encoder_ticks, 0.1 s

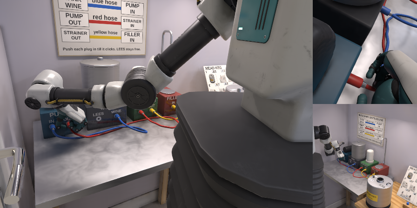R joints 35 13 51 -10 -100 153, 482 -442 39, 32 -11 -94, -89 -38 -25, 18, tips 16 24 107, 17 70 108, 6 45 72, -10 40 64, -21 40 58. Torso joints 430. Base. Camera 234 284 433, -11 -93 -35, -99 9 6
2441,2200,2632,1933,908,3788,18,16,24,107,17,70,108,6,45,72,-10,40,64,-21,40,58,430,0,0,2048

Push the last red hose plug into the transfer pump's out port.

2441,2201,2631,1932,909,3788,20,16,22,107,17,71,108,6,44,73,-10,40,65,-22,40,60,430,0,0,2048
